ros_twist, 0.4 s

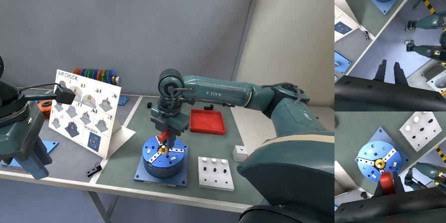R 384 -272 150, 0 4 -100, -97 -23 -1, 17. L 399 31 260, 0 0 -100, -96 27 0, 22. Base. Head -37 34. Camera 99 -53 520, 66 -50 -57, -60 -80 0

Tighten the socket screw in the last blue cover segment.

right_twist: {linear: {x: -0.001, y: -0.001, z: 0.012}, angular: {x: -0.01, y: 0.00, z: -0.56}}
right_gripper: {position: 0.000}
left_twist: {linear: {x: 0.000, y: 0.000, z: 0.000}, angular: {x: 0.00, y: 0.00, z: 0.00}}
left_gripper: {position: 0.022}
cmd_vel: {linear: {x: 0.000, y: 0.000}, angular: {z: 0.000}}
head: {pan: 0.00, tilt: 0.00}
